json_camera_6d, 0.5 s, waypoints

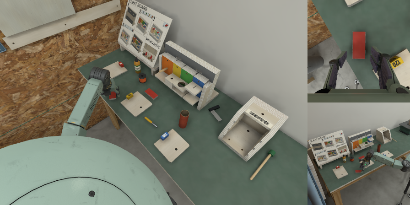R -251 -52 990, -4 28 96, 98 -15 8, 66. Base. Camera 784, -3 -61 -79
{"arm": {"position": [-0.251, -0.052, 0.990], "rotation": [-0.171, -0.946, 0.274, 0.985, -0.153, 0.085], "gripper": 0.066}, "base": [0.000, 0.000, 0.000]}

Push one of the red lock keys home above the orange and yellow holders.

{"arm": {"position": [-0.251, -0.046, 1.007], "rotation": [-0.171, -0.947, 0.271, 0.985, -0.153, 0.085], "gripper": 0.066}, "base": [0.000, -0.001, 0.000]}
